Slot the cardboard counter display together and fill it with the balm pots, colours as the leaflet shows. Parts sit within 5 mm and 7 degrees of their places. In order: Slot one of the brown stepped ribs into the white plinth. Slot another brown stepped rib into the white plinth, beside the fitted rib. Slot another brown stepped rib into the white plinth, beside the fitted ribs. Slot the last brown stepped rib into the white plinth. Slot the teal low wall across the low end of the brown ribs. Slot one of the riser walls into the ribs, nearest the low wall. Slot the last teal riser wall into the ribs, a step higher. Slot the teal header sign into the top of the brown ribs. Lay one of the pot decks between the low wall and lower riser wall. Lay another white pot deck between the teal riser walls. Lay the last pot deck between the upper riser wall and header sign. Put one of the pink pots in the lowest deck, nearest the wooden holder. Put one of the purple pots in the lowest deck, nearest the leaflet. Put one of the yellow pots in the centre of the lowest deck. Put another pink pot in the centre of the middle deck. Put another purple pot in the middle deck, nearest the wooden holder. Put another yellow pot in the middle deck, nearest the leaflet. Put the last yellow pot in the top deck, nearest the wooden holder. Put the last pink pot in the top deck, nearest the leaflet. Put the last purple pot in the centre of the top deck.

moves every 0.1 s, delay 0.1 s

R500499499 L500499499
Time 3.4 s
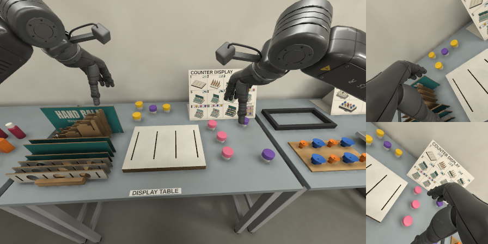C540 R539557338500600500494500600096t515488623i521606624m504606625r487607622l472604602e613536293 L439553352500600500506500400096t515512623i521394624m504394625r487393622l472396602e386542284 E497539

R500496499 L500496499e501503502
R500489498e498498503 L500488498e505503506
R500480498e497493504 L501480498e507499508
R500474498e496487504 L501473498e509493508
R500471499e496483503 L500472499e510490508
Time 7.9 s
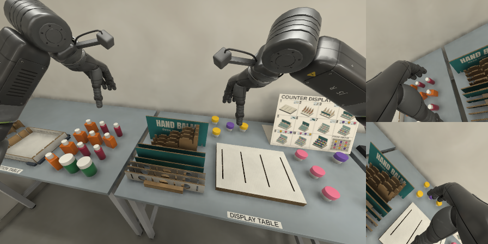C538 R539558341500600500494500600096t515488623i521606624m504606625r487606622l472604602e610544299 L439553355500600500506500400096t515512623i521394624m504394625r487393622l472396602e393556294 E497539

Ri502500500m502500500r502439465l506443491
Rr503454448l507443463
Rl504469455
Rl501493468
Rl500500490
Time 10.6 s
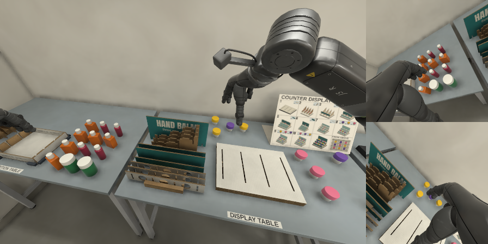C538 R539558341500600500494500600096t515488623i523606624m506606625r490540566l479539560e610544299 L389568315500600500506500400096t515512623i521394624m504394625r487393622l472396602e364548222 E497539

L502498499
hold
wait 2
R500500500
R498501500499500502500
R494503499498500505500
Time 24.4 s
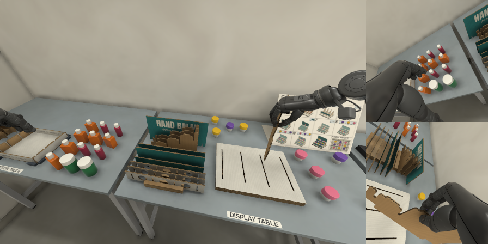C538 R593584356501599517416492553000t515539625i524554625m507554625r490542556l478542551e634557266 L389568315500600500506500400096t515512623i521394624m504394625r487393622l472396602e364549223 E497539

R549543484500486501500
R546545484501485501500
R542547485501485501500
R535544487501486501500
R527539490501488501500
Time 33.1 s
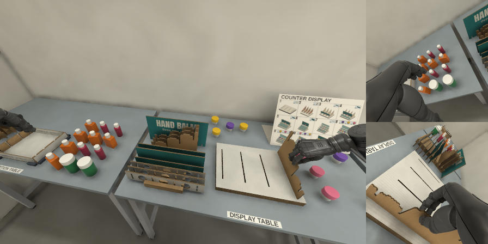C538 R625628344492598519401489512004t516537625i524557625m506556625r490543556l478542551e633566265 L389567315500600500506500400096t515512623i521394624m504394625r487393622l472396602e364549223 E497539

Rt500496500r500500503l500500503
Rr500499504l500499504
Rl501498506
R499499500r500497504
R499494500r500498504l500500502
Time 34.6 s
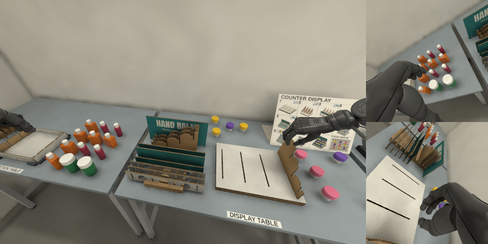C538 R610602351500598520407493536013t515533625i524561625m506561625r490540566l478540559e635559260 L389567315500600500506500400096t515512623i521394624m504394625r487393622l472396602e364549223 E497539

R442471522500516500500
R441474521500516500500
R439477521500516501500
R437480520501516501500
R436483520501516501500
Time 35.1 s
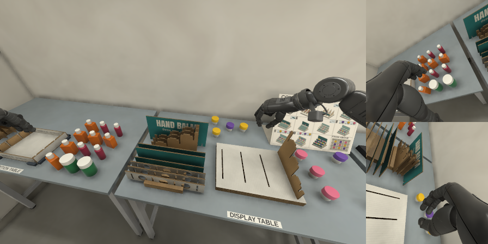C538 R584589361505598518419494558013t515533625i524561625m506561625r490540566l478540559e631558273 L389567315500600500506500400096t515512623i521394624m504394625r487393622l472396602e364549223 E497539

R436487519501517502500e473493542
R435490518501518502500
R436494516502518502500
R435498515502518502500
R435503513503519502500
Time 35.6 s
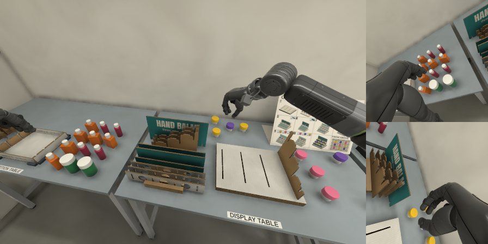C538 R548582371509598518441491581013t515533625i524561625m506561625r490540566l478540559e616556294 L389568315500600500506500400096t515512623i521394624m504394625r487393622l472396602e364549222 E497539

R435508512504519503500
R436514510505520503500e444502534
R438521508505520503500
R441527505506521503500
R445535502507521503500
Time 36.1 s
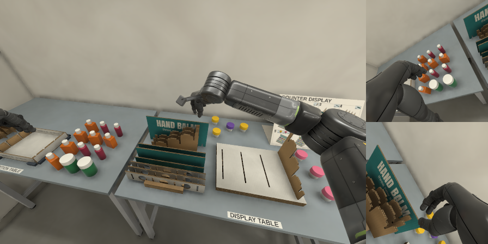C538 R515587378511597520472483594013t515533625i524561625m506561625r490540566l478540559e589557313 L389568315500600500506500400096t515512623i521394624m504394625r487393622l472396602e364549222 E497539

R452543500507520502500e437523512
R458549498508520502500e439525506
R469551497508518501500
R479549496507515501500
R490542497505511501500
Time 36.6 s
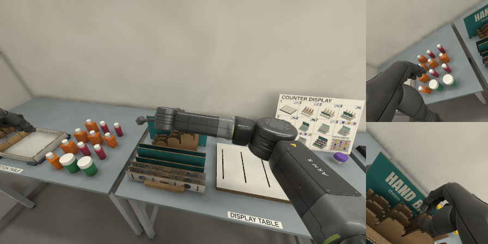C538 R491609378515595528506471596013t515533625i524561625m506561625r490540566l478540559e559569318 L389568315500600500506500400096t515512623i521394624m504394625r487393622l472396602e365549223 E497539

R496533498504508500500
R500519498
hold
hold
hold
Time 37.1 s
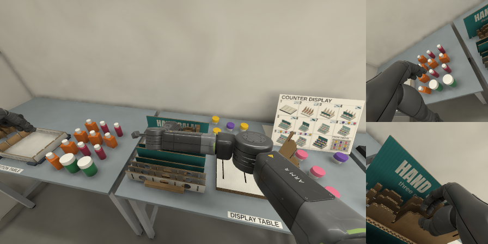C538 R488623378519593531518466592013t515533625i524561625m506561625r490540566l478540559e551578316 L390568315500600500506500400096t515512623i521394624m504394625r487393622l472396602e365549223 E497539

hold
hold
hold
R502498499
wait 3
R502505501501500501500
R503511503
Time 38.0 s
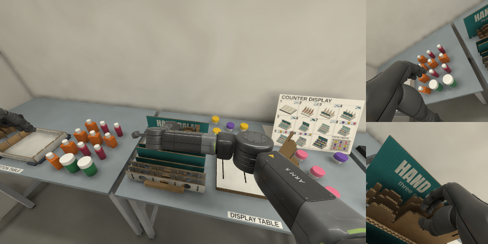C538 R488623378519593531518466592013t515533625i524561625m506561625r490540566l478540559e551578316 L389568315500600500506500400096t515512623i521394624m504394625r487393622l472396602e365549223 E497539

R503513502e498504499
R501510501
R501506499
R501502499
hold
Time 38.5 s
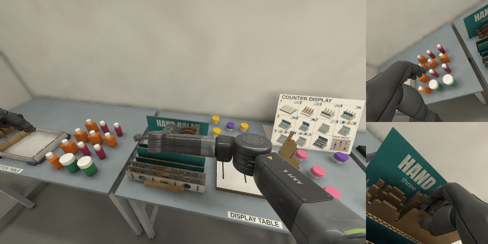C538 R489628379518593532518465592013t515533625i524561625m506561625r490540566l478540559e551579315 L389567315500600500506500400096t515512623i521394624m504394625r487393622l472396602e365549223 E497539

Rt500504500i500497500m500497500
Rt500506500i500495500m500495500
Rt499506500i500495500m500495500
Rt499506500i499494500m500494500
Rt500501500i499494500m500499500
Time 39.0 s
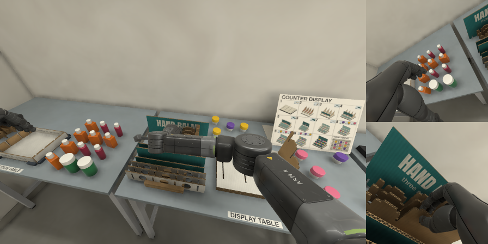C538 R489628379518593532518465592004t515537625i524556626m507557626r490540566l478540559e551579315 L389567315500600500506500400096t515512623i521394624m504394625r487393622l472396602e365549223 E497539

Rt500506498i499498499m500498498
Rt501512496i499497498m499496497r500501499l501500499
Rt502518494i499495497m499493497r500500497l501500497
R501498500t502517494i499493497m499492497r500500497
R501493499t502515494r500500497
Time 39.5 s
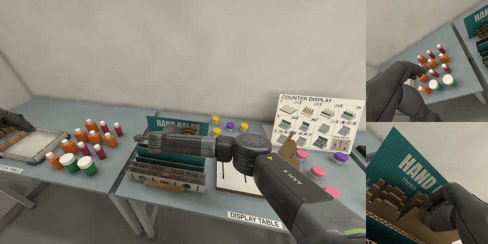C538 R489628379518593531518465592001t515540625i524555626m506556626r490540564l479540557e551579315 L389567315500600500506500400096t515512623i521394624m504394625r487393622l472396602e365549223 E497539

R501486499499500501500m500492496r500500497l501500498
R501480500495500502500i498493497l501501498
R502476501491500502500r500500497l500501498
R502467501490500502500
R502458501492500501500r500501497l500500498e498474506
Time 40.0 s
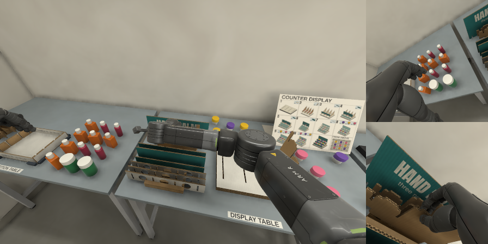C538 R489620379516596523519474595000t515539624i524555625m507555625r490540559l479541554e552576317 L389567315500600500506500400096t515512623i521394624m504394625r487393622l472396602e365549223 E497539

R501447500495500501500e499469506
R501442499l500501498e498469505
R501441498e496470504
R501443499r500501499l500501498e496470502
R501451499
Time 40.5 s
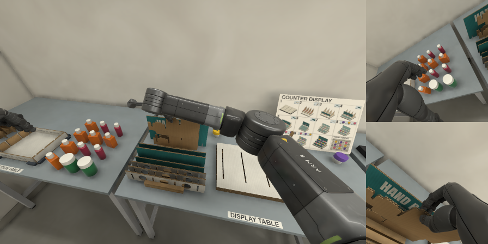C538 R489593379515597518519480596000t515539624i524554625m507555625r490541557l478542552e552562319 L389567315500600500506500400096t515512623i521394624m504394625r487393622l472396602e365549223 E497539

R502459499
R502477499r499502499
hold
R501498499
hold
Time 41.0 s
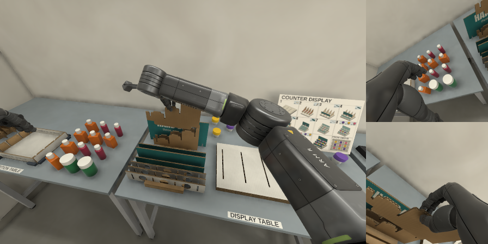C538 R489580379515597517519480596000t515539624i524554625m507555625r490543556l478542550e551554319 L389568315500600500506500400096t515512623i521394624m504394625r487393622l472396602e365549223 E497539

hold
R504493499500496498500
R508488499499492497500
R518483499499488495500
R528482499499485494500
R543482498499482493500e550493497
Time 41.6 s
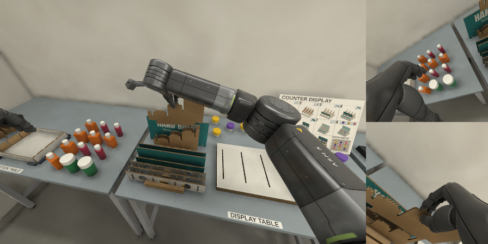C538 R493576379518597519506480598000t515539624i524554625m507555625r490543556l478542550e556552319 L389568315500600500506500400096t515512623i521394624m504394625r487393622l472396602e365549223 E497539

R554485497499479493500e560493493
R562489494499478494500
R565494492499478495500
R566498490500478496500
R565502488500478497500
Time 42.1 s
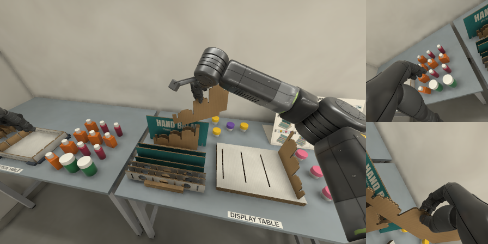C538 R521570377521595525468482593000t515539624i524554625m507555625r490543556l478542550e586550314 L389567315500600500506500400096t515512623i521394624m504394625r487393622l472396602e364549223 E497539

R566506486500479498500e565510458
R565510484500479499500e560509452
R564514483499479500500
R563518482499479500500
R562520481499480501500
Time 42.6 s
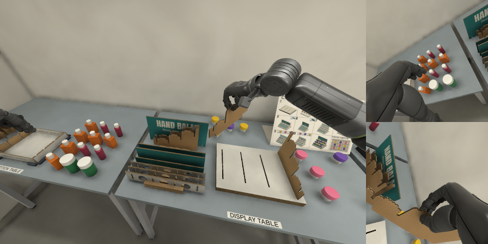C538 R553576370513594532436484575000t515539624i524554625m507555625r490543556l478542550e618557292 L389568315500600500506500400096t515512623i521394624m504394625r487393622l472396602e364549222 E497539

R560523480498480501500
R558528480497480502500
R554531480497480502500
R551536479496480502500
R547540479495480502500
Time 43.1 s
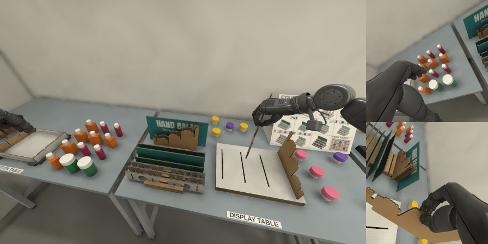C538 R581589360500595531414484549000t515539624i524554625m507555625r490543556l478542550e633560268 L389568315500600501506500400096t515512623i521394624m504394625r487393622l472396602e364549223 E497539

R542545480495480503500
R535547483495482503500
R526546487495484502500
R516542491496487501500t500515494i499494498m499494497
R509535494
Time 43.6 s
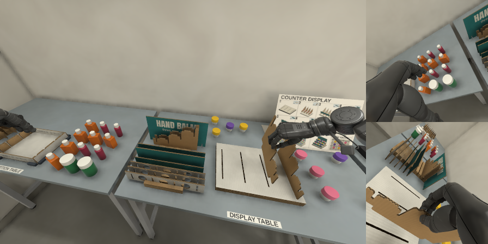C538 R599612351487597521404483522000t515539624i524554625m507555625r490543556l478542550e634564262 L389568315500600501506500400096t515512623i521394624m504394625r487393622l472396602e364549223 E497539

R504527497e499503504
R501514499e500499502
R500504500500500499500e500499502
Re500500501
hold
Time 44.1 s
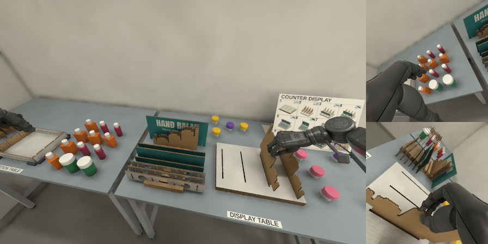C538 R601621349487597519403483518000t515539624i524554625m506555625r490543556l478542550e633565264 L389567315500600500506500400096t515512623i521394624m504394625r487393622l472396602e364549223 E497539

R500499500
hold
hold
R499499500
hold
R499500501
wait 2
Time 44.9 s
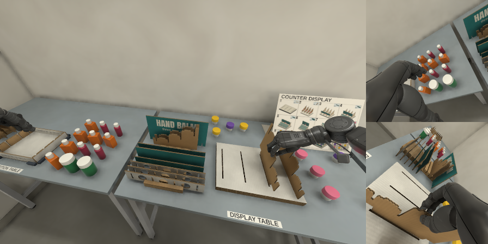C538 R601621349487597519403483518000t515539624i524554625m506555625r490543556l478542550e633565264 L389567315500600500506500400096t515512623i521394624m504394625r487393622l472396602e364549223 E497539

R500499500
R500500500499500500500
R500502500498500500500
R500504501
R500504501499500500500
R500504500
R500504500
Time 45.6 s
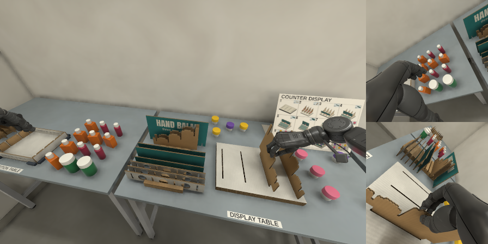C538 R601622350487598517403484519000t515539624i524554625m506555625r490543556l478542550e633566265 L389567315500600500506500400096t515512623i521394624m504394625r487393622l472396602e364549223 E497539

R500504500
R500504500
R500505500
R500506500
R500506500
